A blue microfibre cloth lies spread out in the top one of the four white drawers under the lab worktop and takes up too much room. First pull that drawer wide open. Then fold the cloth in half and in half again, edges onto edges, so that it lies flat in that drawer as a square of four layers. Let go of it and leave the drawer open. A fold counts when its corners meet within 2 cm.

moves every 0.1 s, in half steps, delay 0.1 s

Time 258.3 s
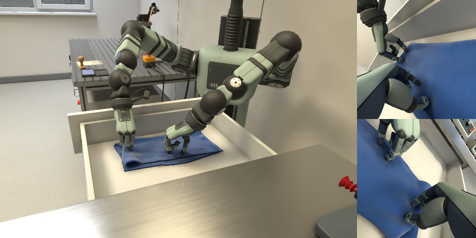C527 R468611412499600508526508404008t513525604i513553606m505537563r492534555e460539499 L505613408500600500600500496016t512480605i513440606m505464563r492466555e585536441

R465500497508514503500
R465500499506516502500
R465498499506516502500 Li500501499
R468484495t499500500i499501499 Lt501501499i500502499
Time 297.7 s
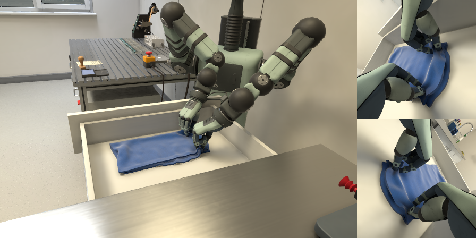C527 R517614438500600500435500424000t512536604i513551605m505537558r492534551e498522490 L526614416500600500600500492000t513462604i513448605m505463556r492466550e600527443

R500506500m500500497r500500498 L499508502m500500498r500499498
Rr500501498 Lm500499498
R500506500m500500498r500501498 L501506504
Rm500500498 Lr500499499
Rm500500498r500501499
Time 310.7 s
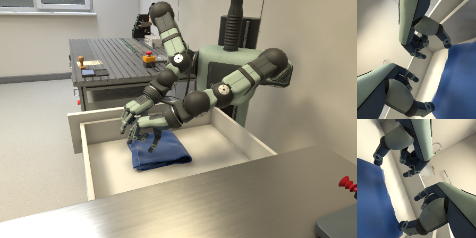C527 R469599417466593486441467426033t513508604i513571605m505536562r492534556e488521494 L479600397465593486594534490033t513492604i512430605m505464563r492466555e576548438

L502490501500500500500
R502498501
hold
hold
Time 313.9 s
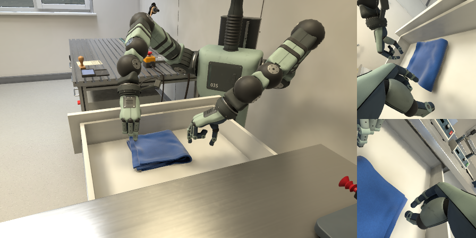C527 R474598400500600500516500401005t513527603i513552604m505537562r492534555e470532496 L524600402496600500600504493033t513492604i512430605m505464563r492466555e600528443

R477542456498474499500i500503501 L514536526500498494500
R487538477498484499500 L508534515
R496538492 L504530508
R502536501 L499528504
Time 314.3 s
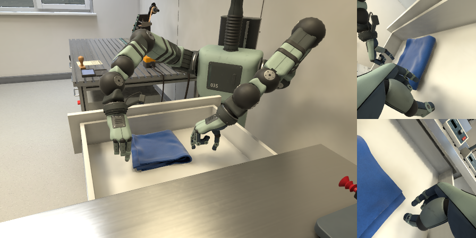C527 R469607392501600501533500406010t512523604i513555605m505536562r492534556e471545485 L526608407500600499600500495033t513492604i512430605m505464563r492466555e601527444

R503532503 L499526502
R503518503 L499516502
R501506503
hold
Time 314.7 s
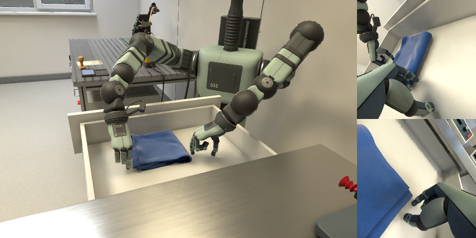C527 R470613392501600501533500406011t512523604i513556605m505536562r492534556e470548484 L526613407500600499600500495033t513492604i512430605m505464563r492466555e599529442

L501498503500498500500
hold
hold
R506498502499504502500 L498498499
R509498503499506502500
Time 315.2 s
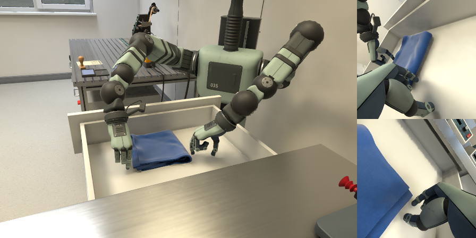C527 R470613392501600500533500406011t512523604i513556605m505536562r492534556e470548485 L526612407500600500600500496033t513492604i512430605m505464563r492466555e599529442

R511496506498508499500 L496498499
R509498505498508499500
R507498504 L497500501
R508498503500502500500 L497500501
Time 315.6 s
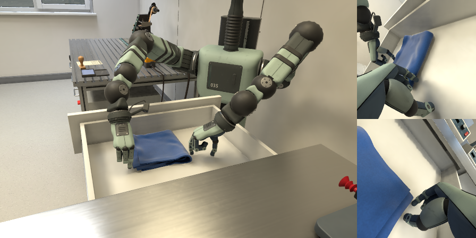C527 R471613393500600499528499404011t512523604i513556605m505536562r492534556e470546486 L525612406500600500600500496033t513492604i512430605m505464563r492466555e599529442

R508498503500502500500
R509498503
R509498503
R509498503
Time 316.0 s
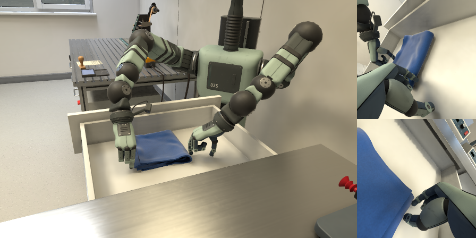C527 R472613393500600500527500404011t512523604i513556605m505536562r492534556e470545486 L525612406500600500600500496033t513492604i512430605m505464563r492466555e598529442

R509498505
R509498505
hold
hold
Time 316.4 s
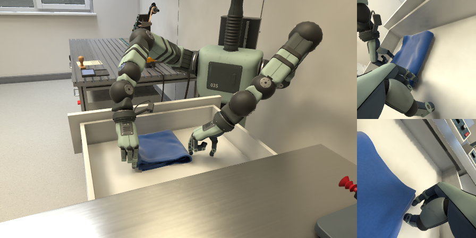C527 R474613393500600500527500404011t512523604i513556605m505536562r492534556e470544486 L525613406500600500600500496033t513492604i512430605m505464563r492466555e598529442

hold
R492498497
R483498494
R482496490499498497500
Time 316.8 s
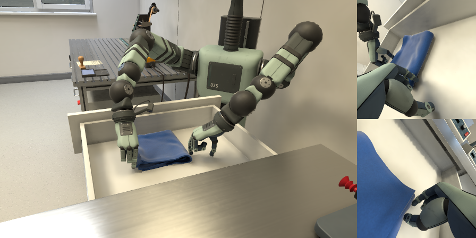C527 R473613393500600500527500404011t512523604i513556605m505536562r492534556e470545486 L525612406500600500600500496033t513492604i512430605m505464563r492466555e598529442

R489494490498496493500
R495490490496494486500
R499488489496492480500
R503484486496490475500
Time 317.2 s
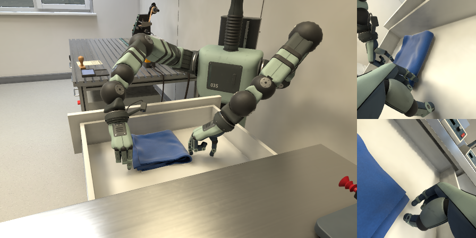C527 R471612390507600498530496405011t512523604i513556605m505536562r492534556e470548484 L525613406500600500600500496033t513492604i512430605m505464563r492466555e598529442

R505484485494488475500
R505484485493490477500
R502486488494490479500
R503488491497492484500
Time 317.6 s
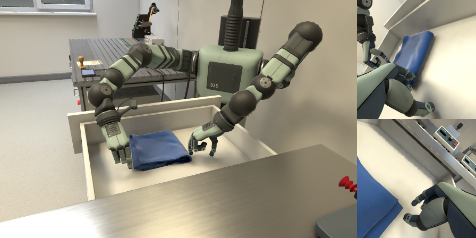C527 R472608386524597495536487407011t512523604i513556605m505536562r492534556e469557482 L525613406500600500600500496033t513492604i512430605m505464563r492466555e598529442

R504494495498494489500
R504496499
R503498503499500497500
hold
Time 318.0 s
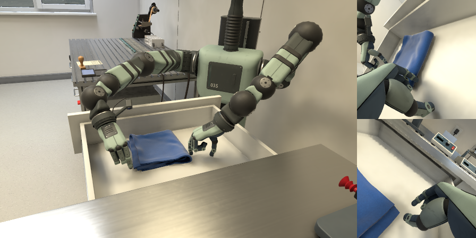C527 R473608385531595495538483409011t512523604i513556605m505536562r492534556e472564478 L525613406500600500600500496033t513492604i512430605m505464563r492466555e598529442

hold
hold
R503498505
R504498508
hold
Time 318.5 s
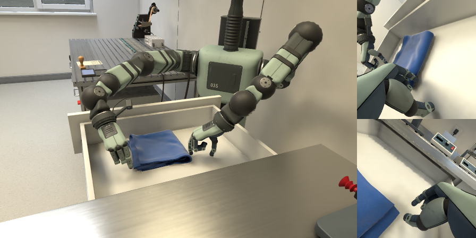C527 R473607385532595495537483409011t512523604i513556605m505536562r492534556e471564478 L525612406500600500600500496033t513492604i512430605m505464563r492466555e598529442

hold
hold
R513504506
R524508510
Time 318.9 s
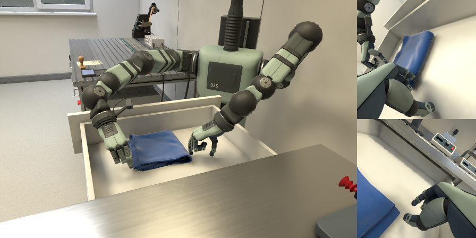C527 R473608385532595495537483409011t512523604i513556605m505536562r492534556e471563479 L525613406500600500600500496033t513492604i512430605m505464563r492466555e598529442

R524510510
R518510508
R511510504
R505510504
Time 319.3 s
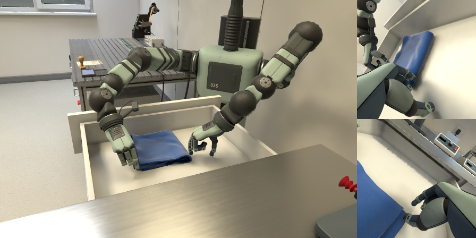C527 R477610386531595495537483409011t512523604i513556605m505536562r492534556e468561481 L525612406500600500600500496033t513492604i512430605m505464563r492466555e598529442

R505510504
R505510504
R508504503
R511500504
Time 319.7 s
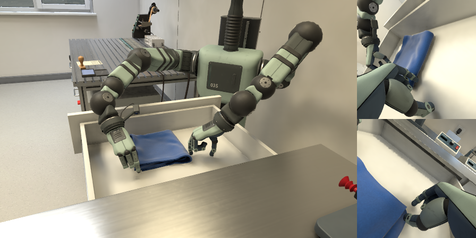C527 R478612386532595495537483409011t512523604i513556605m505536562r492534556e468561481 L525612406500600500600500496033t513492604i512430605m505464563r492466555e598529442

R513498504
R511498504
R507496504
R505498504t501500501
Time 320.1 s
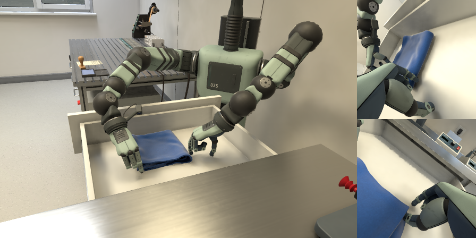C527 R479612386531595495537483409011t512523604i513556605m505536562r492534556e468560482 L525612406500600500600500496033t513492604i512430605m505464563r492466555e598529442

hold
hold
hold
Rt500500499 L505478504
L501458503
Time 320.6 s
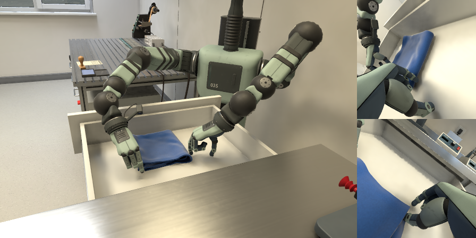C527 R480612387531595495537483409010t513523605i513556605m505536562r492534556e468560482 L525612406500600500600500496033t513492604i512430605m505464563r492466555e598529442

L470448490501496498500
L434456476502490494500
L408478467502488494500
L398496464499488496500
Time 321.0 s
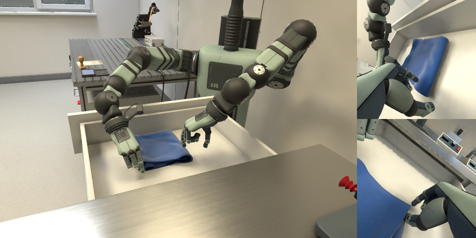C527 R480612387531595495537483409010t513523604i513556605m505536562r492534556e468560482 L516603403502600500600498500033t513492604i512430605m505464563r492466555e594528443

L402506465499488497500
L412506468499490497500
L432506475499492497500
L455508485
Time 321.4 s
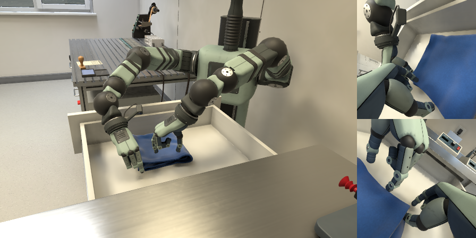C527 R480612387531595495537483409010t513523604i513556605m505536562r492534556e468560482 L496604396505600501600495507033t513492604i512430605m505464563r492466555e576541442

L477514492
L492518497499498502500
L501520498
L502518501
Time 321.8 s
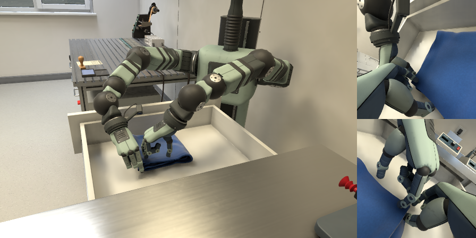C527 R480612387532595495537483409010t513523604i513556605m505536562r492534556e468560482 L491607394505600501599495509033t513492604i512430605m505464563r492466555e568550442

L504514501
hold
hold
L503498503
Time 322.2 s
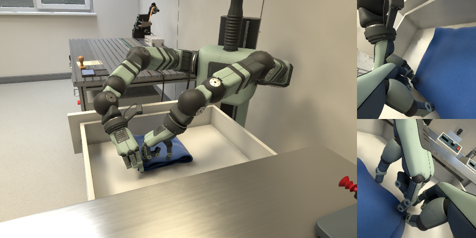C527 R480612387532595495537483409010t513523604i513556605m505536562r492534556e468560482 L491610394505600501599495509033t513492604i512430605m505464563r492466555e568552442

R501496503
R499486502
R496474501
R489468502 L503496503
R482470511 L503494503i501500500
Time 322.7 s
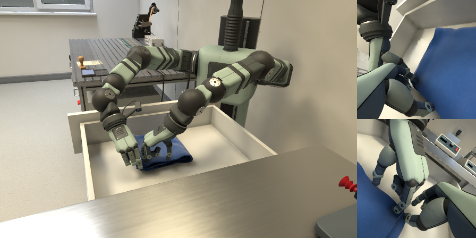C527 R479609386532595495538483409010t513523604i513556605m505536562r492534556e468559482 L491610394505600501599495509033t513492604i512430605m505464563r492466555e568552442

R477472520499500502500 L503488503
R475472530498500506500 L504482501
R473474537497502509500 L508476503
R475474544494502511500 L515474501499502502500i499500500
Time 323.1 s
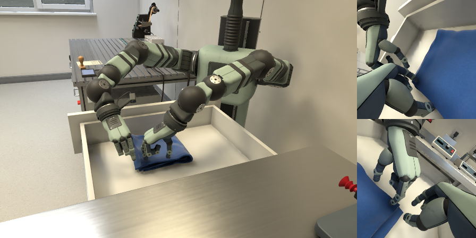C527 R473603390529595494538483409010t513523604i513556605m505536562r492534556e465555485 L491607394505600501599495509033t513492604i513430605m505464563r492466555e568551442

R471472554494502511500 L537468498500506506500
R468470559497502509500e466466556 L554464495498508512500
R469472553497500508500 L556464496498508512500
R478478539498500506500 L543474498499508508500
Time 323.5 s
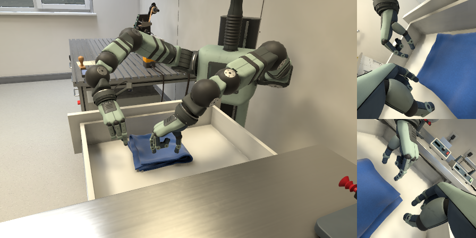C527 R466598401522597490537483409010t513523604i513556605m505536562r492534556e458546497 L499601393499600500600501505033t513492604i512430605m505464563r492466555e576544441

R489488521 L523488499501504504500
R497496508
L504498501
hold
